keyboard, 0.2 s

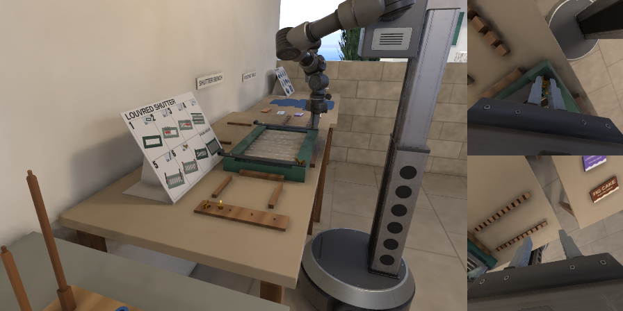R 459 207 1780, 0 100 0, 60 0 80, 54. L 392 375 1347, 0 100 0, 38 0 -93, 13. Base. Camera 446, 0 37 93, 100 0 0

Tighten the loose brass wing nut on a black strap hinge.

L> z14
